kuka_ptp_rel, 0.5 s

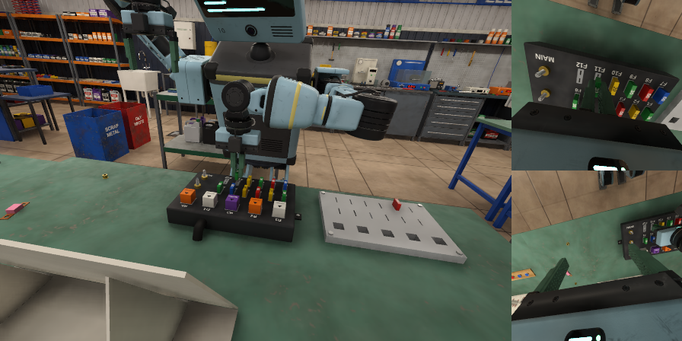R joints 20 136 43 115 -37 91 -132, 350 -253 335, 0 0 -100, 0 100 0, 110. L joints 118 14 -85 108 -89 95 -87, 409 -3 79, 0 0 -100, 0 100 0, 8. Torso joints 384. Base. Camera 969 126 371, -89 -12 -44, -17 98 6

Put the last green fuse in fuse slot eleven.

R: PTP_REL {A1 -0.07, A2 -0.02, A3 -0.03, A4 -0.06, A5 -0.05, A6 0.00, A7 -0.07}
L: PTP_REL {A1 -1.03, A2 -0.13, A3 -0.94, A4 -0.16, A5 -1.30, A6 -0.81, A7 -0.10}
L: GRIP(0.0)
